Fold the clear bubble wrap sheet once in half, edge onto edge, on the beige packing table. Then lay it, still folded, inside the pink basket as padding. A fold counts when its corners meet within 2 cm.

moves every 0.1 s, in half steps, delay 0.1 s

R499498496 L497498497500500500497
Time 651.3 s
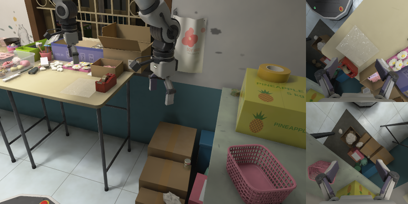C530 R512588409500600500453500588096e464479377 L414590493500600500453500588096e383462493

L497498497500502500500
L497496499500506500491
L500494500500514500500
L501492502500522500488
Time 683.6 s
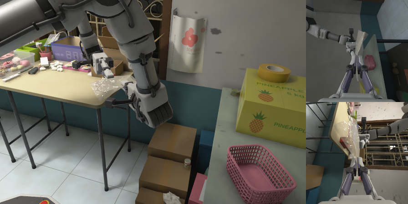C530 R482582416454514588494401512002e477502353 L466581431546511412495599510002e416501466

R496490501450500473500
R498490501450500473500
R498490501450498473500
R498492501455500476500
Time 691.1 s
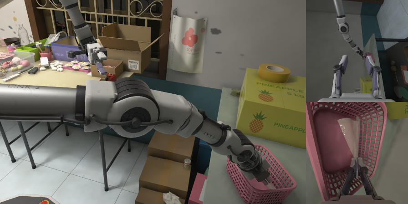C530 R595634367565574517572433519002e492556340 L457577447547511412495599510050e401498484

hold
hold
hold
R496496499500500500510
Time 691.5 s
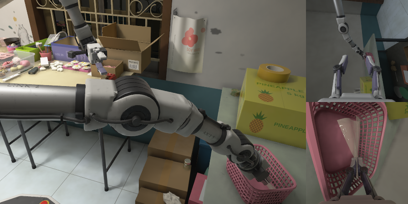C530 R595634366565574517572433519002e492555340 L457577447547511412495599510050e401498484

R496496499500500500505
R496494499500500500510
R495494498
R492492496500500500518
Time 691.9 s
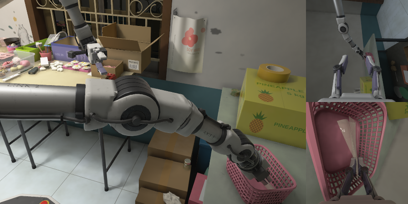C530 R595634367565574517572433519010e492555340 L457577447547511412495599510050e401498484

R488486496
R481478494
R472468493
R466460493500498500509
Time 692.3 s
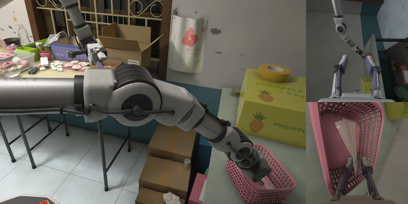C530 R592631366565574517572433519023e493549340 L457577447547511412495599510050e401498484

R464452500499496503500
R467446510498494505517
R471434525496492508500
R474426539497488510521
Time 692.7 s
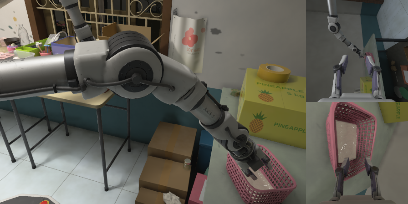C530 R586622366563575518572434521048e493533338 L457577447547511412495599510050e401498484

R476422547495486510500
R480428544495486510511
R485442535497488510500
R489460523
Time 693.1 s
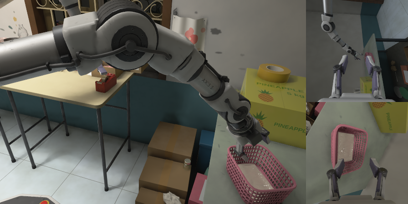C530 R582608375557580521574439529070e490522341 L457577447547511412495599510050e401498484

R493482511
hold
R497498499500498500500
hold
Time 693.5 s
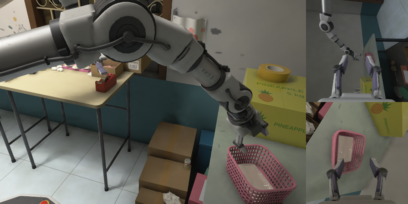C530 R582605377555581522575441531070e488519342 L457577447547511412495599510050e401498484

R497496499
hold
hold
hold
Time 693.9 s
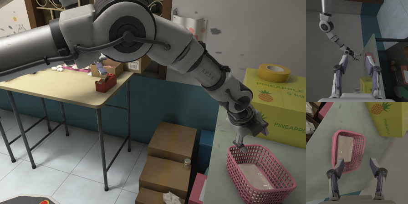C530 R582604377555581523574441531070e488518341 L457577447547511412495599510050e401498484

R500500500
hold
hold
hold
hold
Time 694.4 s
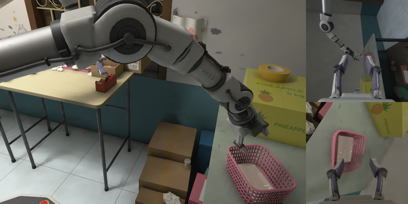C530 R582605377554581523574441532070e489519342 L457577447547511412495599510050e401498484

hold
hold
hold
hold
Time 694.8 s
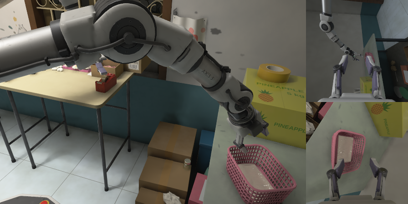C530 R582605377555581523574441532070e489519342 L457577447547511412495599510050e401498484

hold
hold
hold
hold
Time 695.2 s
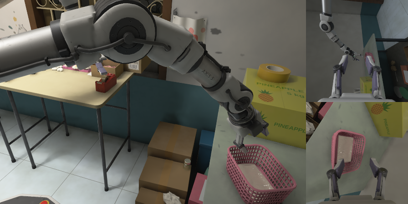C530 R582605377555581523574441531070e489519342 L457577447547511412495599510050e401498484

done
